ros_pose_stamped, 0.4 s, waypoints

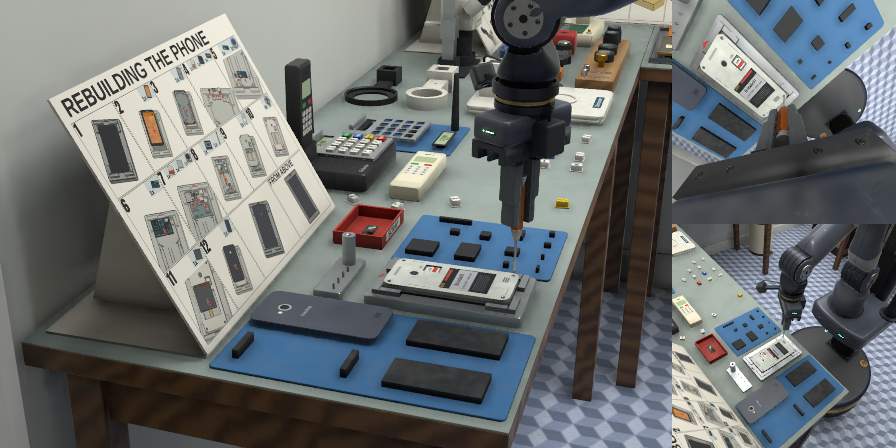R 428 2 98, 0 0 -100, -48 -88 0, 13. Base. Camera 253 1055 537, 32 -86 -39, -94 -34 -2
pose: {position: {x: 0.4276, y: 0.0015, z: 0.0983}, orientation: {x: -0.969, y: 0.248, z: -0.001, w: 0.001}}
gripper: {position: 0.0134}
base: {forward: 0.0000, left: 0.0000, turn_left: 0.000}

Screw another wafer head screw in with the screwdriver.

pose: {position: {x: 0.4284, y: 0.0011, z: 0.0987}, orientation: {x: -0.980, y: -0.200, z: 0.000, w: 0.001}}
gripper: {position: 0.0003}
base: {forward: 0.0000, left: -0.0002, turn_left: 0.000}
